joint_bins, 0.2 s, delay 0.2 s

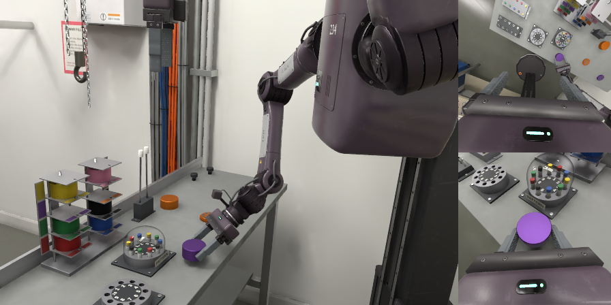R joints 37 57 -121 90 42 -16 -111, 379 -250 836, 71 29 -64, 38 -93 0, 66. L joints 159 -4 -136 95 -28 65 -162, 444 -31 1363, 0 0 -100, 0 -100 0, 110. Torso joints 920. Base. Camera 312 738 1424, -1 -96 -29, -100 -1 6

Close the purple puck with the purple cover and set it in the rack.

123 138 123 130 146 114 143 130 128 128 128 128 128 128 128 255 128 128 128 128
